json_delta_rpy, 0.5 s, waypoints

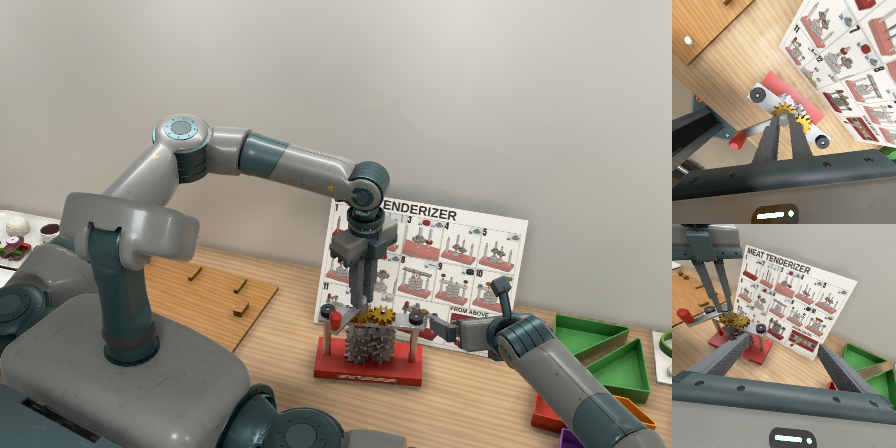R 608 -273 228, 65 53 -54, 63 -78 0, 128. L 606 -52 185, 1 0 -100, 94 -34 1, 18. Base. Camera -460 -565 1169, 73 39 -57, 49 -87 2

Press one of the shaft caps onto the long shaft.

{"right": {"position": {"x": 0.9, "y": -0.4, "z": -0.4}}, "left": {"position": {"x": 0.3, "y": 0.3, "z": -2.1}, "rotation": {"roll": 0.2, "pitch": 0.3, "yaw": 0.0}, "grip": 0.00}}
